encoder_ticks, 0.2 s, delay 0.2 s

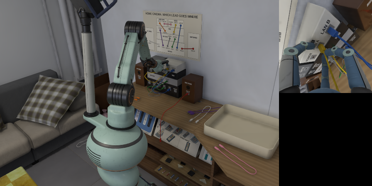R joints -27 30 107 56 -30 141, 617 223 236, 82 0 -57, -57 -1 -82, 21, tips 0 -41 143, 7 2 135, -7 2 135. Torso joints 277. Base. Camera -715 -866 923, 61 65 -45, 70 -71 -7
1736,2394,3265,2685,1710,3647,21,0,-41,143,7,2,135,-7,2,135,277,0,0,2048

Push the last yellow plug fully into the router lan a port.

1737,2394,3263,2690,1713,3642,22,0,-48,139,-5,-2,128,5,-2,128,277,0,0,2048
